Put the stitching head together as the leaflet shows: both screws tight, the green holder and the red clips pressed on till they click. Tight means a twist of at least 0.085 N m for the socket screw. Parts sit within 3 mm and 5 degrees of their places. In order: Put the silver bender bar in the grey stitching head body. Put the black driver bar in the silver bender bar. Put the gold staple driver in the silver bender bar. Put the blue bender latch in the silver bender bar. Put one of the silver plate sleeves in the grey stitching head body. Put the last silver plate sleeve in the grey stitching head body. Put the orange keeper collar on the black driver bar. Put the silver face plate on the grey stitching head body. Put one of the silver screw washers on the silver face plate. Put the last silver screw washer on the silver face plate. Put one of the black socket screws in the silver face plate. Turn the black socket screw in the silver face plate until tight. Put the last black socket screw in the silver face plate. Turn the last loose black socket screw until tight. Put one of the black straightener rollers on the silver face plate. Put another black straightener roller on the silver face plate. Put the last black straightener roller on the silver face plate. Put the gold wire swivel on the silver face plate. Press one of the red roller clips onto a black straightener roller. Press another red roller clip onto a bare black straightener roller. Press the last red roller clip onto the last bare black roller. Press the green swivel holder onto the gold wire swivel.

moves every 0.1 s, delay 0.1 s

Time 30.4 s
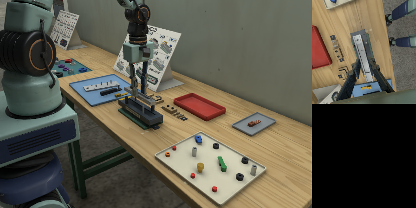C526 R484604485501600500421501438025e440466448

R497517499504500495500
R499517500502500497500
R499513501
R500508500
R500503500501500501500
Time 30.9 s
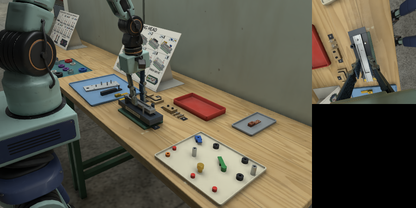C526 R483612485507600505422509439025e441468451

R500500501502500501500
R500500501
R500501500
R499501499
R498500498
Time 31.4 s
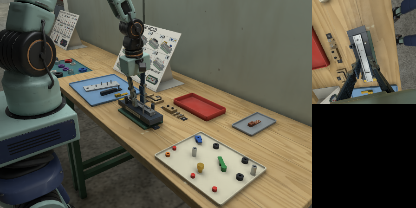C526 R483614485506600507421509439025e444469451

hold
R498500498
R499500497
R501500497
R501500497
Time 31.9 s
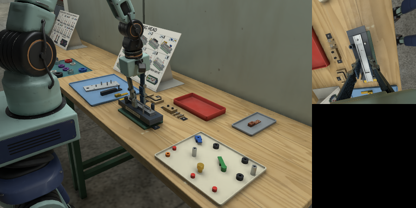C526 R483614485507599508421510439025e444469451

R501500498
R500501499498500500500
R499501500498500499500
R499501501
R499501501
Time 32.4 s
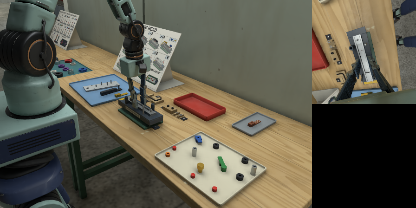C526 R483615484507600505422509439025e443470453

R499500501
hold
hold
R499501501500500500515
R499501501500500500508
hold
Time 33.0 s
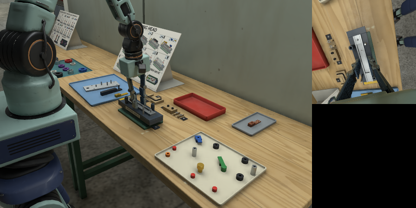C526 R483615484508600506422510439026e443470453

hold
hold
hold
R500493499
R499484500
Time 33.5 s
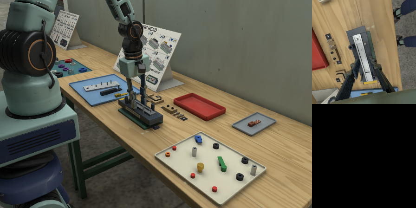C526 R483615484507600505422509439034e443469452

R496475506500497500505
R491472515499492500500
R482480529498484500500
R475492540497476500497
R473499544497470500500
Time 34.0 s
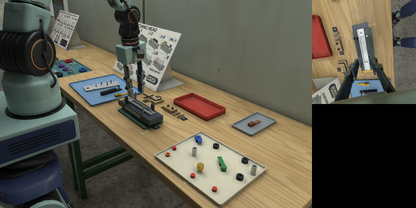C526 R479604491507600506430509429039e436466448

R473502541497467500500
R474502539497466501500
R475502538498466501500
R475501538498466501500
R474501538498466501500
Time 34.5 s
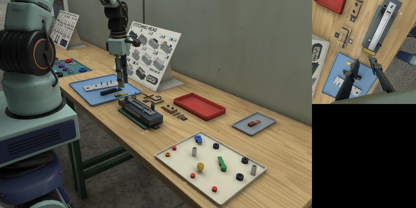C526 R464604514504600502485503401036e434471458

R475503539499466501500
R476507539499467501500
R476513538499470502500
R479519533500475502500
R487523521500482501500
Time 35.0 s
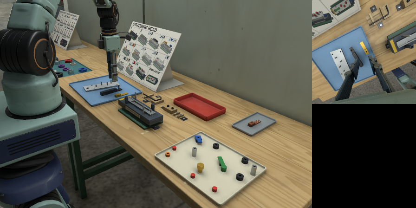C526 R451607536501600500547499412036e436480470

R493523511500488500500
R497517504501494500500
R499510501
R501505499
R501501499500500500500
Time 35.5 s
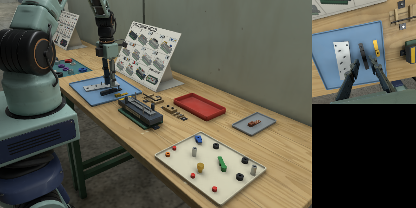C526 R447618542500600500564499423036e437488478

hold
hold
hold
R499508500
R499515499
